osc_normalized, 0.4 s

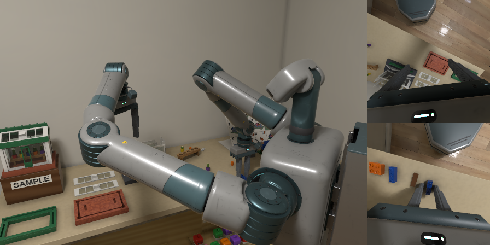R 372 -392 820, 0 0 -100, 46 89 0, 35. L 668 83 1124, 0 0 -100, 0 100 0, 128. Base. Camera -88 765 1561, 53 -77 -35, -83 -56 -2

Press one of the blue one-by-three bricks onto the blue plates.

[0.000, -0.002, 0.000, 0.000, 0.000, 0.000, 0.93, 0.000, 0.000, 0.000, 0.000, 0.000, 0.000, -1.00, 0.000, 0.000, 0.000]
